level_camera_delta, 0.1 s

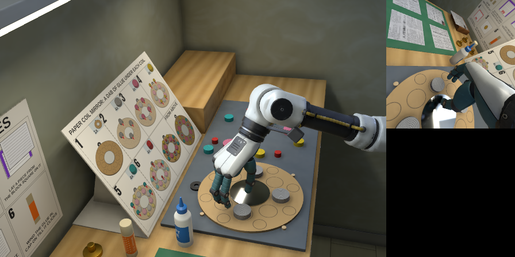R 54 630 720, 0 100 0, -83 0 -56, 51, tips 15 13 124, 24 79 126, 6 79 125, -10 41 60, -22 40 53. Base. Camera 684, -4 53 85, 100 7 0

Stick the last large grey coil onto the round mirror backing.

R477499541500486500504t501499500i500503500m500502500r500498504l501500504 B500500500
